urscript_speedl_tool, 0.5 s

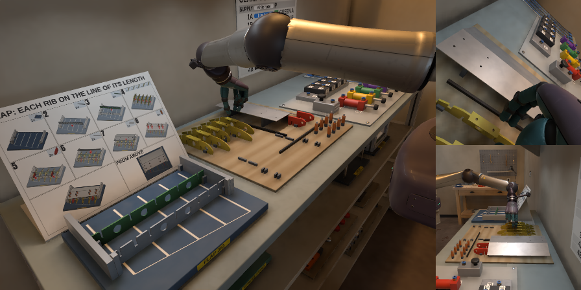R 30 354 959, 0 100 0, 68 0 73, 28, tips 15 25 124, 24 68 125, 7 69 125, -10 40 66, -21 39 60. Base. Camera 444, -3 46 89, 100 7 0

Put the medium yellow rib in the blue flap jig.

speedl(in_tool([0.016, 0.008, 0.022, 0.00, 0.00, 0.00]), a=5)
rq_move(181)
set_thumb([0.000, 0.000, 0.000])
set_index([0.000, 0.000, 0.000])
set_middle([0.000, 0.000, 0.000])
set_ring([0.000, 0.000, 0.000])
set_little([0.000, 0.000, 0.000])
set_base([0.000, 0.000, 0.000])
